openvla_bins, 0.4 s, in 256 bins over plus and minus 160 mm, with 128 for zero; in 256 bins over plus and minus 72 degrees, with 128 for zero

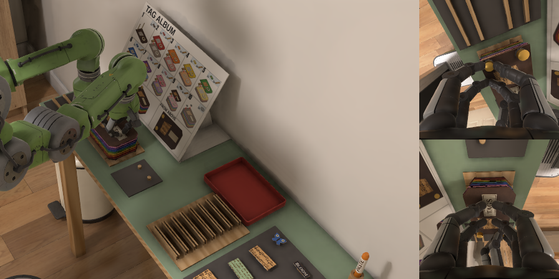R -259 -36 1674, -22 54 81, -80 37 -47, 8, tips 18 -12 147, 18 13 146, -18 12 147, -18 -12 147. L -337 -66 1704, -8 72 69, 97 -12 23, 11, tips 19 13 145, 18 -14 145, -18 -5 145, -18 5 145. Base. Camera 1239, 8 -71 -70

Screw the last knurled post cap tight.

128 128 128 128 128 128 33 128 128 128 128 127 128 128 128 128 128 128 128 128 128 128 128 128 128 38 128 149 137 128 98 143 128 99 146 128 157 145 128 128 128
